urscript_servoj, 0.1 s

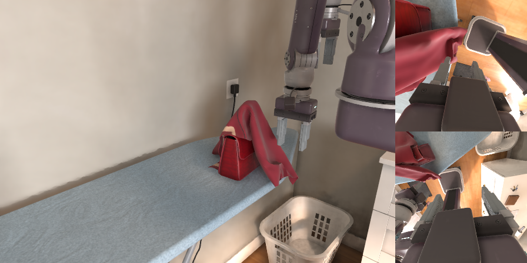R joints 6 -5 29 117 0 39 -6, 339 -221 1179, 0 0 -100, 0 -100 0, 94. L joints -40 27 41 103 0 10 -42, 300 -16 990, 1 0 -100, -99 -12 0, 50. Torso joints 880. Camera -63 704 1311, 66 -66 -35, -71 -71 -1
servoj([0.1111, -0.0832, 0.5005, 2.0478, -0.0013, 0.6779, -0.1101]) # right
rq_move(0) # right
servoj([-0.7058, 0.4671, 0.7071, 1.7929, -0.0036, 0.1664, -0.7413]) # left
rq_move(119) # left
set_torso([0.880])

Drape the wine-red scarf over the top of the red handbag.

servoj([0.1103, -0.0825, 0.5005, 2.0468, -0.0018, 0.6776, -0.1089]) # right
servoj([-0.7397, 0.3285, 0.6692, 1.8915, 0.0058, 0.2503, -0.7165]) # left
